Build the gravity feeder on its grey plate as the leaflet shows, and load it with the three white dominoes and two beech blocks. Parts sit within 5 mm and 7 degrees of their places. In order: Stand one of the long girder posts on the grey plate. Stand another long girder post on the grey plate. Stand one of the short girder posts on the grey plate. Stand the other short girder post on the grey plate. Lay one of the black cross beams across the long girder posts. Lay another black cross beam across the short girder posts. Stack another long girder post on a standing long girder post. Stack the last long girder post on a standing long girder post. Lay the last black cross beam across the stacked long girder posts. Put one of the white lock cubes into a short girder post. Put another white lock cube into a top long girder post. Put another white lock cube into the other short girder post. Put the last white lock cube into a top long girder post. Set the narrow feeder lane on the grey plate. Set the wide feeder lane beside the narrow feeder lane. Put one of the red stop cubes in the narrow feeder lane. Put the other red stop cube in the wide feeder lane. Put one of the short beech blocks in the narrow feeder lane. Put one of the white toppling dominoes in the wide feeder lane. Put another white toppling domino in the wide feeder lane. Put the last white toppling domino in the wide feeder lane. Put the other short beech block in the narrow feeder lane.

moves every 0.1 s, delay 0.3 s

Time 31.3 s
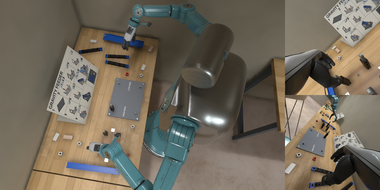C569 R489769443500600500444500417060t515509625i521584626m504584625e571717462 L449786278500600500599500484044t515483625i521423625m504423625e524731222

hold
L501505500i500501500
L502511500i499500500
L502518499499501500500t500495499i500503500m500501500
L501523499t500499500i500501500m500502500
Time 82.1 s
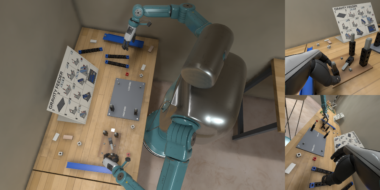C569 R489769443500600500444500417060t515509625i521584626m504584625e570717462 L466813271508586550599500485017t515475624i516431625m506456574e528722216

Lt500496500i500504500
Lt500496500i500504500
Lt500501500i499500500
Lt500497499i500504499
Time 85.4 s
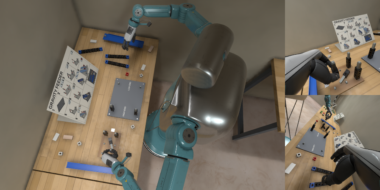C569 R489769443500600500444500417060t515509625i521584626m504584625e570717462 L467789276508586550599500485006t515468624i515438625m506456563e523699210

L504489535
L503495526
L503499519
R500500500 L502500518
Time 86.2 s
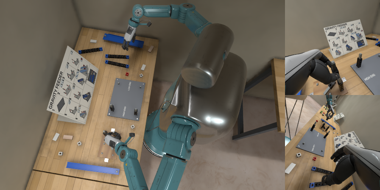C569 R489769443500600500444500417060t515509625i521584626m504584625e570717462 L471780299508586550599500485006t515468624i515438625m506456563e517704213

L506500550
L506500552
L507500553e495551542
L508501552
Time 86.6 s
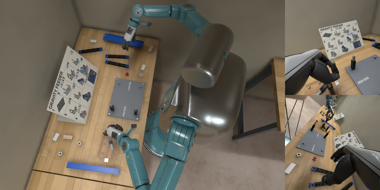C569 R489769443500600500444500417060t515509625i521584626m504584625e570717462 L473781312508586550599500485006t515468624i515438625m506456563e519721218

L507500551
L506500551
L506500552
L505501552e494522552
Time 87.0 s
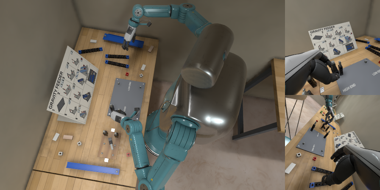C569 R489769443500600500444500417060t515509625i521584626m504584625e570717462 L477781334508586550599500484006t515468624i515438625m506456563e518743235

L498506548500500501500
L491511543501500502500
L487515540501500502500
L487517539501500502500t500491498m500499500
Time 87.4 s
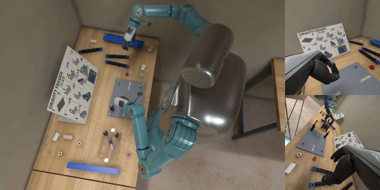C569 R489769443500600500444500417060t515509625i521584626m504584625e570717462 L480781356508586550599500484006t515468624i515438625m506456563e518755258

L487517540
L486518539501500502500e493499537
L486519536
L487522530
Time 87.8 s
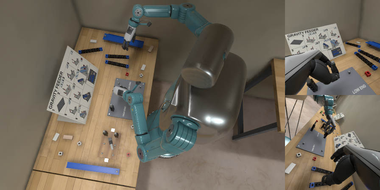C569 R489769443500600500444500417060t515509625i521584626m504584625e570717462 L476787373506586550599502484006t515468624i515438625m506456563e516759275

L489526523
L491529517
L494526511
L496520507
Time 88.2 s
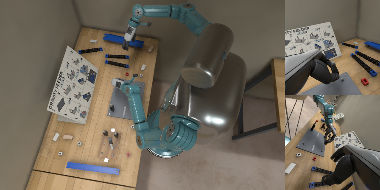C569 R489769443500600500444500417060t515509625i521584626m504584625e570717462 L472795389505586550599504484007t515468624i515438625m506455563e514758290

L498511503
L500505500
hold
hold
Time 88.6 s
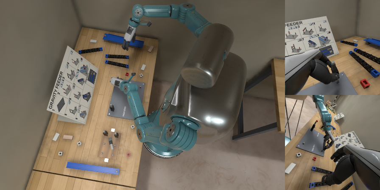C569 R489769443500600500444500417060t515509625i521584626m504584625e570717462 L469805395505586551599504484007t515468624i515438625m506455563e515757298

hold
L500502499500499500500
L500504499500499499500
L500504499500499498500
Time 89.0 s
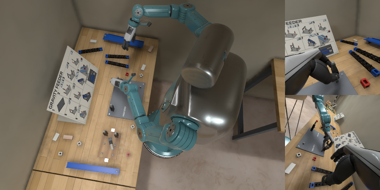C569 R489769443500600500444500417060t515509625i521584626m504584625e570717462 L469806395505586551599504484007t515468624i515438625m506455563e516757298

L500504499500499498500
hold
L500501500
hold
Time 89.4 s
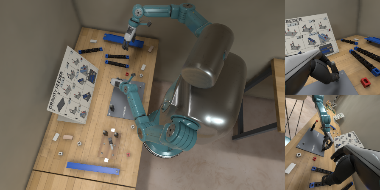C569 R489769443500600500444500417060t515509625i521584626m504584625e570717462 L469808395505586551599502486007t515468624i515438625m506455563e516757298

hold
L500501501499500499500
L500502501
L500504501500500499500
L500505500
L500505499
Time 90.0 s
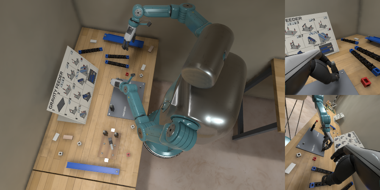C569 R489769443500600500444500417060t515509625i521584626m504584625e570717462 L469808395506586550599501486007t515468624i515438625m506455563e516757299

L500506499
L499505500
L499505501
L499505500e496499501
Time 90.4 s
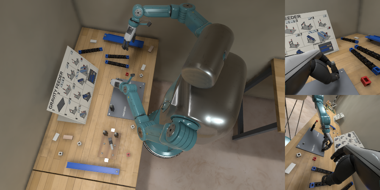C569 R489769443500600500444500417060t515509625i521584626m504584625e570717462 L469810395507586550599500486007t515468624i515438625m506455563e516757299

L499505499
L499505499
L499504499
hold
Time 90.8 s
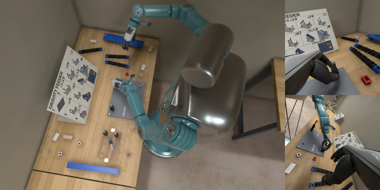C569 R489769443500600500444500417060t515509625i521584626m504584625e570717462 L469812395507586550599500486007t515468624i515438625m506455563e516757300

hold
Lt500492498i501507498
Lt500497499i500502499
Lt500501500i500499500
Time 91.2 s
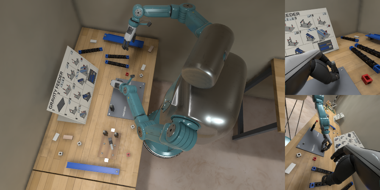C569 R489769443500600500444500417060t515509625i521584626m504584625e570717462 L469813395507586551599500486007t515468624i515439625m506455563e515757300

Lt500501500i500498500
L500501500t500501500i500498500
Lt500502500i500497500
Lt500506499i500494500m500501502
Lt500510500i500490501m500501505
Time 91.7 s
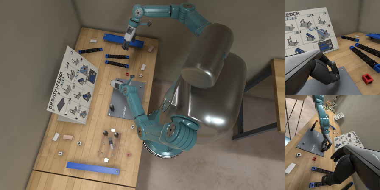C569 R489769443500600500444500417060t515509625i521584626m504584625e570717462 L469814395507586550599500486010t515471625i515437625m506455563e515757300

Lt500508500m500502507
Lm500501507
Lm500500506
hold
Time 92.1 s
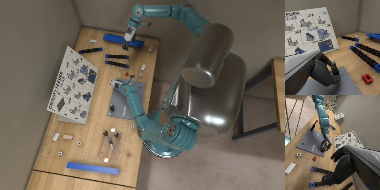C569 R489769443500600500444500417060t515509625i521584626m504584625e570717462 L469814395507586550599500486018t515476624i515431625m506456565e515757300

L500499500
L501495500m500500501
L501489499
L500482497
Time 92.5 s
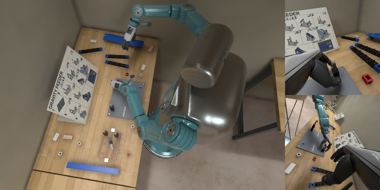C569 R489769443500600500444500417060t515509625i521584626m504584625e570717462 L469814395507586550599500486025t515481624i515426626m506457573e515757300

L499477495
L499476495
L499477496
L500481497
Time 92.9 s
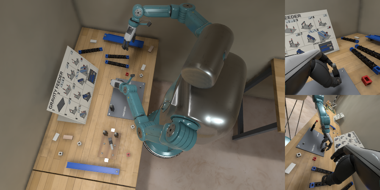C569 R489769443500600500444500417060t515509625i521584626m504584625e570717462 L469809394507586551599500486025t515481624i515426626m506457574e515757298

L501486497
L501492498
hold
hold
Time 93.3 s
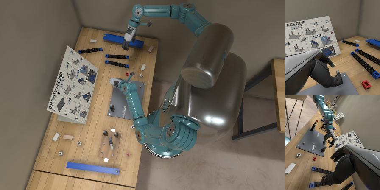C569 R489769443500600500444500417060t515509625i521584626m504584625e570717462 L469800392507586550599500486025t515481624i515426626m506457574e514757295

hold
L504495494
L509488487t500499500e500502484
L514481479501501500500
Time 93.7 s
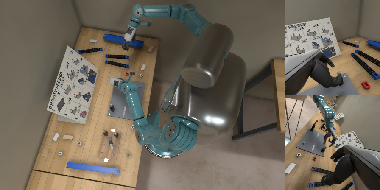C569 R489769443500600500444500417060t515509625i521584626m504584625e570717462 L469798392507586550599500486025t515481624i515426626m506457574e514757294

L518477473
L520475469501501499500
L520476467i500501500
L518478463501500500500
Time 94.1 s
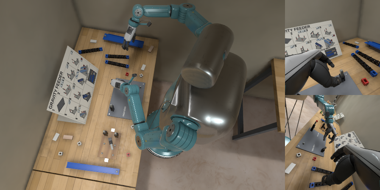C569 R489769443500600500444500417060t515509625i521584626m504584625e570717462 L473792385507586551599501485024t515480624i515426626m506457574e514758288

L515482459502499500500e508497459
L507489454502497500500
L499496450502496500500t500499500
L494499449502495500500
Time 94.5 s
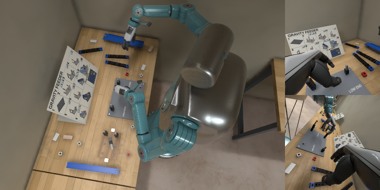C569 R489769443500600500444500417060t515509625i521584626m504584625e570717462 L480782370507585553599501485024t515480624i516427626m506457574e517759274

L493500449503495499500e509479449
L491502449503495500500
L490503448503495500500
L491503448502495500500
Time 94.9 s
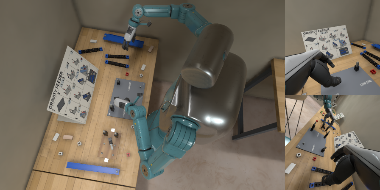C569 R489769443500600500444500417060t515509625i521584626m504584625e570717462 L479780350504583556600501492023t515480624i516427626m506457574e521755254

L492502449502495500500
L493500449503495500500e510458460
L493498448503495500500
L493499447502495500500
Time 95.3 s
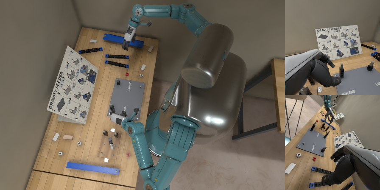C569 R489769443500600500444500417060t515509625i521584626m504584625e570717462 L474781328500581559600500499023t515479624i516427626m506457574e525743233

L492502448502494500500
L492505452503494500500
L493510456503493501500
L493518464504490501500
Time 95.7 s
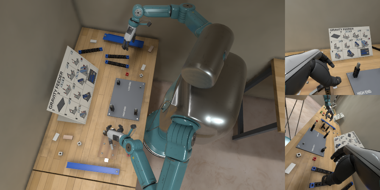C569 R489769443500600500444500417060t515509625i521584626m504584625e570717462 L470780307496578562600500506023t515479624i516427626m506457574e529725217

L493526473505487501500
L493531480505488502500
L494534484504490501500
L496535492
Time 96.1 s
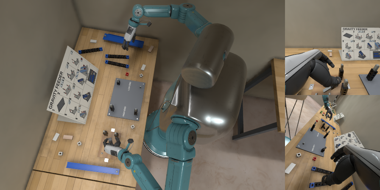C569 R489769443500600500444500417060t515509625i521584626m504584625e570717462 L466786290488574566598500518023t515479624i516427626m506457574e538719213

L499534500501498500500
L499530503
L499524504
L499515503
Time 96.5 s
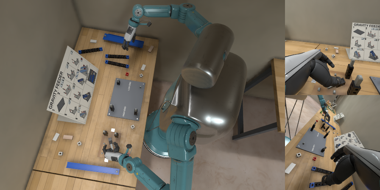C569 R489769443500600500444500417060t515509625i521584626m504584625e570717462 L463800285480571568596500529023t515479624i516427626m506457574e548732220

L500507501
L500502500
hold
hold
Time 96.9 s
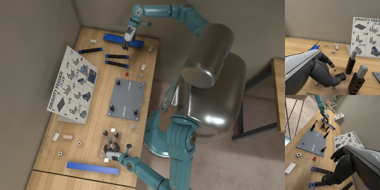C569 R489769443500600500444500417060t515509625i521584626m504584625e570717462 L463808286480570568596500529023t515479624i516427626m506457574e549739226

L500503501
L500506502
L500510503499499500500
L499512503
L499513504500499500500
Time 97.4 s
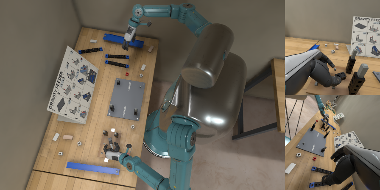C569 R489769443500600500444500417060t515509625i521584626m504584625e570717462 L463810287480571568596500529023t515479624i516427626m506457574e549740227

L499512504500499500500t500499500i500502500
L498509505i500501500
L498507504i500502500
L499505503i500501500
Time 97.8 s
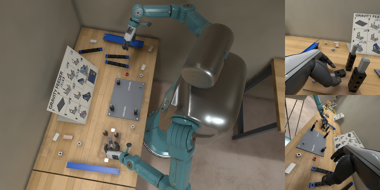C569 R489769443500600500444500417060t515509625i521584626m504584625e570717462 L463815288479571567595500530023t515479624i516427626m506457574e549744231

L500505501
L500504500
L499502499
L499501499
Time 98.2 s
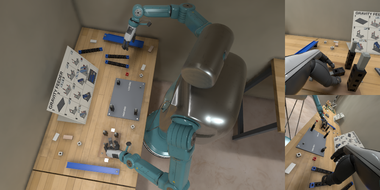C569 R489769443500600500444500417060t515509625i521584626m504584625e570717462 L462817290478571567595500531021t515479624i516429626m506457574e549746234

hold
hold
hold
L500500501t500498500i500503500
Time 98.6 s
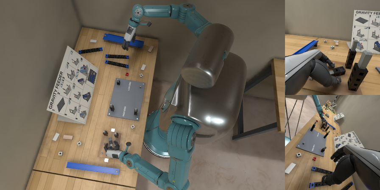C569 R489769443500600500444500417060t515509625i521584626m504584625e570717462 L462818289478571567595500531021t515479624i516429626m506457574e549747234

L500500502501500501500t500494499i500507499m500500499
L500500502t499495500i499506500m500500501
Lt500496500i500505500m500500501
Lt500497500i500505500
Lt500496500i500506500
Lt500496500i500506500
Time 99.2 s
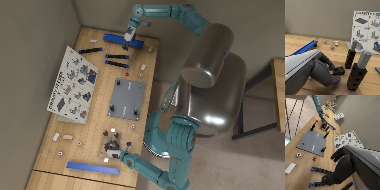C569 R489769443500600500444500417060t515509625i521584626m504584625e570717462 L462818290478570568595500531014t515474624i515434625m506457574e549748235

Lt500501500i500502500
Lt500497499i501505498m500500499
Lt500492498i501508497m500500497
Lt501488497i502509497
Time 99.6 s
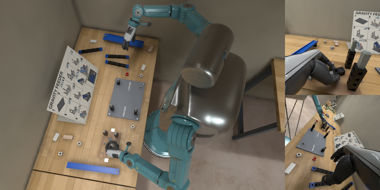C569 R489769443500600500444500417060t515509625i521584626m504584625e570717462 L462818290478570568595500531009t515471624i515439626m506457575e549748235

Lm500500497
L500497500i501510497m500500497
L500492499i501510497m500500497
L500488499m500500497e497491489
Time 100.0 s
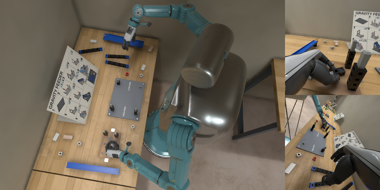C569 R489769443500600500444500417060t515509625i521584626m504584625e570717462 L462818290478570568595500531008t515471624i516441625m507457572e549748235

L500485500
L500484501m500500497
L500485501
L500491501m500500497
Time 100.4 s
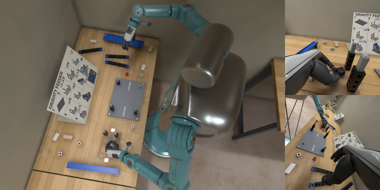C569 R489769443500600500444500417060t515509625i521584626m504584625e570717462 L462816290478570568595500531007t515471624i516441625m507456569e549746233

hold
Lm500499497
hold
hold
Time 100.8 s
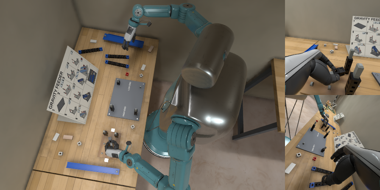C569 R489769443500600500444500417060t515509625i521584626m504584625e570717462 L462810290478570567595500531008t515471624i516441625m507456566e548742229

L500491498499502499500
L501482495497503499500
L502471493496505499500
L502464493495507498500
L503463496494509498500
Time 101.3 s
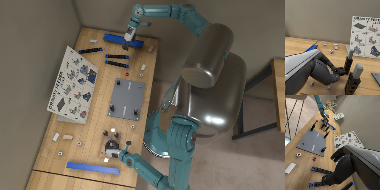C569 R489769443500600500444500417060t515509625i521584626m504584625e570717462 L462809290479571567595500530008t515471624i516441625m507455563e547741228

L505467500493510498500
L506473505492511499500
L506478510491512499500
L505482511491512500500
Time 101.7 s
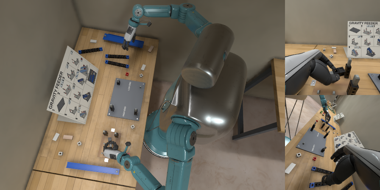C569 R489769443500600500444500417060t515509625i521584626m504584625e570717462 L463795287486576563598500521008t515471624i516441625m507455563e540726216

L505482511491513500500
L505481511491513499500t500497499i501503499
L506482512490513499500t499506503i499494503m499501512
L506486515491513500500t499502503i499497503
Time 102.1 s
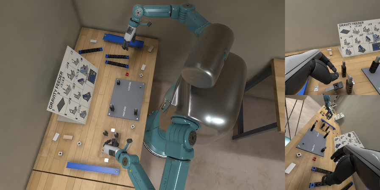C569 R489769443500600500444500417060t515509625i521584626m504584625e570717462 L466786290497584555600501504000t516463622i517449623m507455563e528711212

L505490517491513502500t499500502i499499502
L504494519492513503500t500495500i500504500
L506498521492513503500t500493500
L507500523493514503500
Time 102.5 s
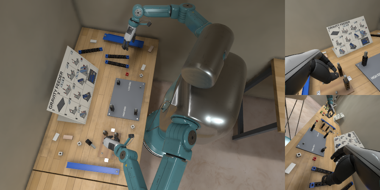C569 R489769443500600500444500417060t515509625i521584626m504584625e570717462 L469779294506590543599501486000t515466624i516445626m506457572e515698213

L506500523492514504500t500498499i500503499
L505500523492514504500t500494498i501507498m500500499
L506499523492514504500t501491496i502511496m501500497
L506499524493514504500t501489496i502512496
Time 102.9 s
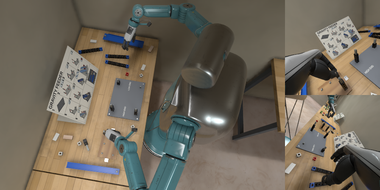C569 R489769443500600500444500417060t515509625i521584626m504584625e570717462 L472778302508595531594503467000t515460625i516448626m506456575e516708215

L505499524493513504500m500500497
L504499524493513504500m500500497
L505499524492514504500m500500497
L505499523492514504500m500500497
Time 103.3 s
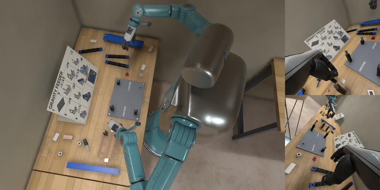C569 R489769443500600500444500417060t515509625i521584626m504584625e570717462 L475777311507598518585504448000t515460624i517450625m507456572e513720220

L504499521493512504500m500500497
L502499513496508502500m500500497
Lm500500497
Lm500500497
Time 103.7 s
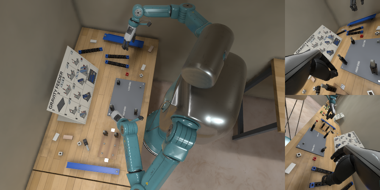C569 R489769443500600500444500417060t515509625i521584626m504584625e570717462 L477777321503600506573502432000t515460624i517450625m506456568e509730229

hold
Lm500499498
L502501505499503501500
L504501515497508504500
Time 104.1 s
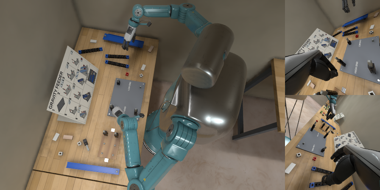C569 R489769443500600500444500417060t515509625i521584626m504584625e570717462 L478777324501600502568501427000t515460624i517450625m506456565e507733233

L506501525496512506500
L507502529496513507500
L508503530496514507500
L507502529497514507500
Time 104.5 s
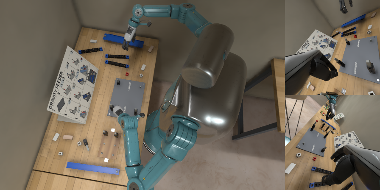C569 R489769443500600500444500417060t515509625i521584626m504584625e570717462 L478777326499600501564501424000t515460624i517450625m506455563e506735235

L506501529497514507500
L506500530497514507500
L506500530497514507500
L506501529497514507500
